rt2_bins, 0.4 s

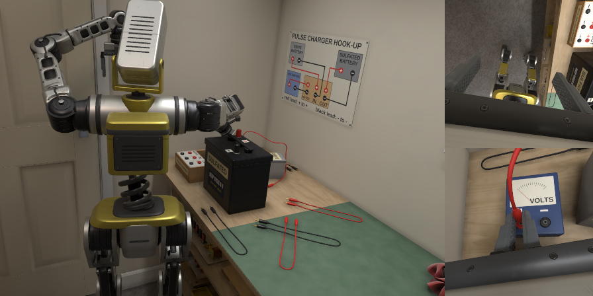R 612 -509 103, 25 -68 -70, -94 -35 0, 11. L 397 72 484, 0 0 -100, 0 -100 0, 110. Base. Camera -1110 -7 754, 91 -22 -35, -20 -98 7

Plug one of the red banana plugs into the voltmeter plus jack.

0 128 128 126 128 128 127 255 128 128 128 128 128 128 0 128 128 128
